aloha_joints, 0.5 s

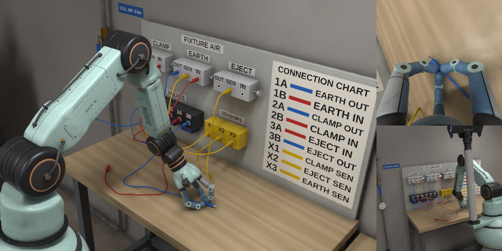R joints -4 44 113 -88 38 -23, 470 -121 8, 21 -60 -77, -26 73 -63, 8, tips 0 -12 133, 11 5 133, -11 5 132. Torso joints 280. Base. Camera -397 -860 880, 64 61 -46, 69 -72 0
[-0.063, 0.775, 1.977, -1.528, 0.664, -0.409, 0.05, 0.000, -0.012, 0.133, 0.011, 0.005, 0.133, -0.011, 0.005, 0.132, 0.280, 0.000, 0.000, 0.000]

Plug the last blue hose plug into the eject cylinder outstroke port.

[-0.065, 0.785, 1.973, -1.533, 0.668, -0.401, 0.00, 0.000, -0.009, 0.131, 0.005, 0.003, 0.130, -0.004, 0.003, 0.130, 0.280, 0.000, 0.000, 0.000]
